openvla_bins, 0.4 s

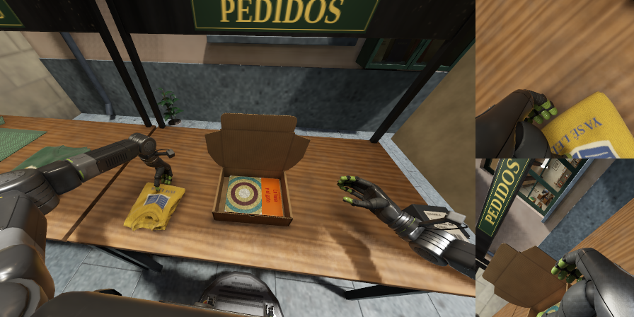R 344 98 503, -96 -20 20, 29 -69 67, 60, tips 15 9 125, 21 85 126, 4 84 125, -13 85 121, -27 87 109. L -339 119 719, -10 97 20, -14 18 -97, 63, tips 15 -10 124, 21 -88 125, 4 -89 125, -12 -87 121, -27 -89 109. Base. Camera 1463, 0 -70 -72

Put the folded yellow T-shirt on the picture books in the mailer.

128 128 128 128 128 128 161 128 128 128 128 128 128 128 128 128 128 128 128 128 128 128 128 130 130 128 128 128 172 128 128 128 128 129 128 128 128 128 128 128 128 128 128 128 128 128 128
